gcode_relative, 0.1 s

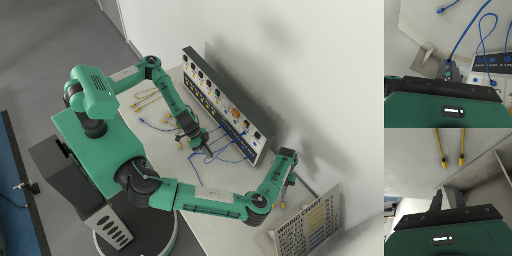R 584 -554 906, -47 -43 -77, 67 -74 0, 30. L 429 -222 1036, 14 -68 -72, 84 46 -27, 12. Base. Camera -26 -627 2127, 37 43 -82, 77 -64 0

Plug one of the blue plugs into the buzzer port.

T2 G91 G1 X7.3 Y-7.0 Z1.6 A-0.3 B0.4 C3.5 S0.0
